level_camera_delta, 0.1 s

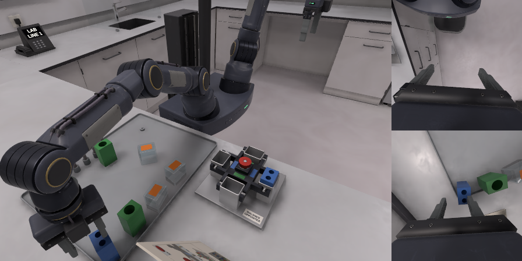R -235 464 226, 0 100 0, 77 0 64, 51. L 411 246 876, 0 100 0, 63 0 78, 110. Base. Camera 1471, -2 62 78, 100 2 0

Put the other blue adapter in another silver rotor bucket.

R509502511500500500500 L500500501500500500500 B500500500
